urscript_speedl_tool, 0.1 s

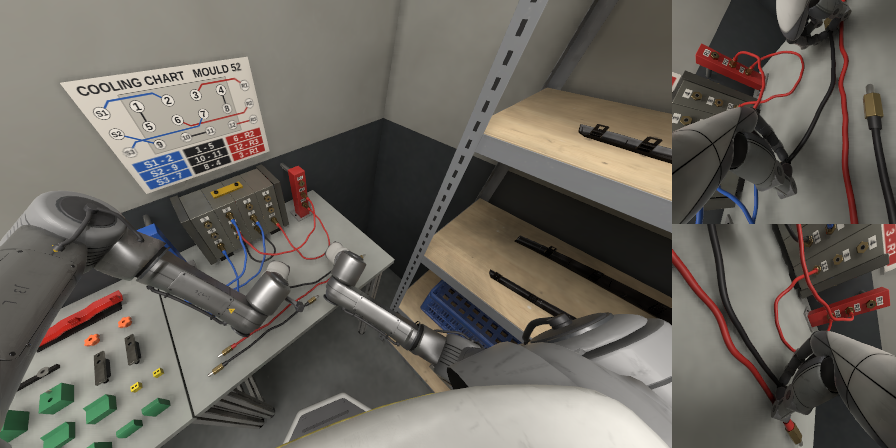R 27 707 477, 36 87 35, -67 -2 75, 0, tips 18 39 122, 20 60 124, 7 47 76, -11 44 68. L -202 679 361, -40 92 6, -16 0 -99, 0, tips 18 -38 122, 19 -60 124, 7 -49 69, -11 -46 61. Base. Camera 715, 0 73 69, 100 0 0

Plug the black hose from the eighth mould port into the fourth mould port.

speedl(in_tool([0.000, 0.000, 0.000, 0.00, 0.00, 0.00]), a=5) # right
rq_move(255) # right
set_thumb([0.000, 0.000, 0.000]) # right
set_index([0.000, 0.000, 0.000]) # right
set_middle([0.000, 0.000, -0.010]) # right
set_ring([0.000, 0.000, 0.000]) # right
speedl(in_tool([0.000, 0.000, 0.000, 0.00, 0.00, 0.00]), a=5) # left
rq_move(255) # left
set_thumb([0.000, 0.000, 0.000]) # left
set_index([0.000, 0.000, 0.000]) # left
set_middle([0.000, 0.000, 0.000]) # left
set_ring([0.000, 0.000, 0.000]) # left
set_base([0.000, 0.000, 0.00])
